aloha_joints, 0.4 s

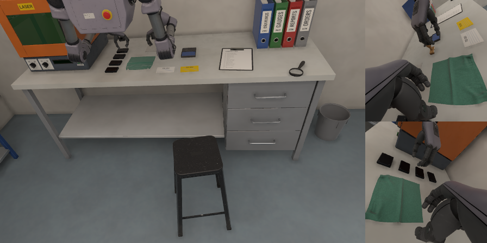R joints 4 6 101 -142 85 123, 427 -104 1011, 0 0 -100, 48 88 0, 41, tips 15 19 124, 23 75 125, 5 75 125, -11 40 66, -27 38 60. L joints 3 10 102 -139 83 125, 422 126 1011, 0 0 -100, -51 86 0, 40, tips 15 -19 125, 23 -74 125, 5 -74 125, -11 -40 66, -27 -38 60. Torso joints 643. Base. Camera -1213 -550 1773, 73 14 -67, 10 -99 -9
[0.044, 0.176, 1.778, -2.427, 1.450, 2.185, 0.42, 0.015, -0.019, 0.125, 0.023, -0.074, 0.125, 0.005, -0.074, 0.125, -0.011, -0.040, 0.066, -0.027, -0.038, 0.060, 0.068, 0.104, 1.757, -2.481, 1.482, 2.142, 0.42, 0.015, 0.019, 0.124, 0.023, 0.075, 0.125, 0.005, 0.075, 0.125, -0.011, 0.040, 0.066, -0.027, 0.038, 0.060, 0.643, 0.000, 0.000, 0.000]

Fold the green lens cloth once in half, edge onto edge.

[0.072, 0.158, 1.724, -2.427, 1.456, 2.123, 0.34, 0.015, -0.023, 0.125, 0.022, -0.069, 0.125, 0.005, -0.070, 0.125, -0.011, -0.040, 0.066, -0.027, -0.038, 0.059, 0.097, 0.086, 1.698, -2.480, 1.487, 2.074, 0.34, 0.015, 0.024, 0.124, 0.022, 0.070, 0.125, 0.005, 0.069, 0.125, -0.011, 0.040, 0.066, -0.027, 0.038, 0.059, 0.643, 0.000, 0.000, 0.000]
